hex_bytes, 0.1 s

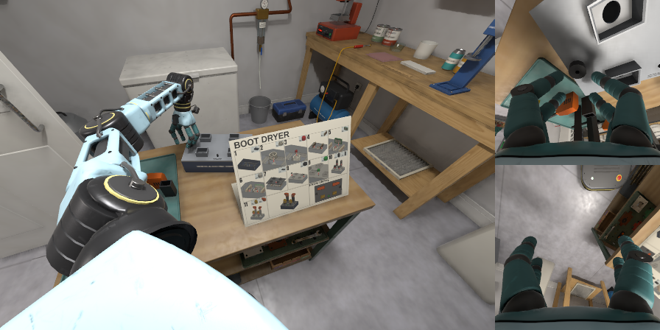R 414 289 -9, 0 100 0, -74 0 67, 112, tips 19 -66 131, 19 66 131, -19 66 131, -19 -66 131. L -255 487 566, -11 96 -24, 90 0 -43, 38, tips 18 27 131, 19 -27 131, -19 -27 131, -19 27 131. Base. Head 42 48. Camera 603, 0 75 67, 100 0 0

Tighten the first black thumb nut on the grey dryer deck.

80080080080080080000080080080080080080080080080080080080080280D8007BF7FD71BAA7800800800800800800800800800800800800800800800800800
